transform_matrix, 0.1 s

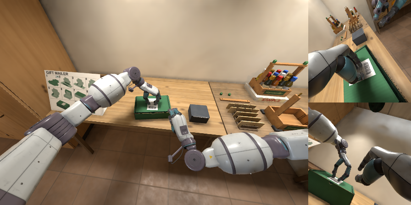R 586 -141 951, 90 13 -42, 42 6 91, 7, tips 21 38 154, 23 78 155, 8 54 93. L 767 -52 875, 0 -1 -100, 7 100 -1, 22, tips 22 -38 153, 30 -80 155, 6 -80 154. Base. Head -6 45. Camera 191 -9 1455, 70 -7 -71, -10 -99 0
right matrix: -0.145 0.420 0.896 0.586 0.989 0.059 0.132 -0.141 0.003 0.906 -0.424 0.951; gripper: 0.007; thumb: 0.021 0.038 0.154; index: 0.023 0.078 0.155; middle: 0.008 0.054 0.093
left matrix: -0.998 0.067 0.001 0.767 0.067 0.998 -0.007 -0.052 -0.002 -0.006 -1.000 0.875; gripper: 0.022; thumb: 0.022 -0.038 0.153; index: 0.030 -0.080 0.155; middle: 0.006 -0.080 0.154
base: 0.000 0.000 0.000
head: -0.103 0.787

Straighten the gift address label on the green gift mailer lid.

right matrix: -0.144 0.420 0.896 0.586 0.990 0.058 0.132 -0.141 0.004 0.906 -0.424 0.950; index: 0.024 0.078 0.155; middle: 0.008 0.054 0.092
left matrix: -0.998 0.065 -0.006 0.751 0.065 0.998 -0.012 -0.052 0.006 -0.013 -1.000 0.870; gripper: 0.021; thumb: 0.024 -0.039 0.153; index: 0.030 -0.081 0.155; middle: 0.006 -0.081 0.154
